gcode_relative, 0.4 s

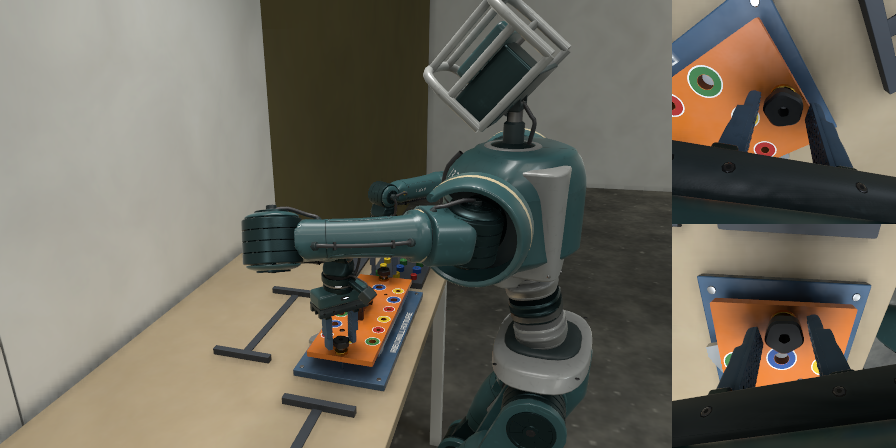R 369 -212 86, 0 1 -100, -92 -40 0, 44. L 324 150 86, 1 0 -100, 59 81 1, 44. Base. Camera -129 1049 699, 42 -84 -34, -90 -44 -4

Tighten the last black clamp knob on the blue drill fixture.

T1 G91 G1 X0.0 Y0.4 Z-0.4 A-0.2 B-0.1 C46.4 S43.7
T2 G91 G1 X-0.1 Y0.0 Z0.2 A-0.1 B0.4 C46.0 S44.2
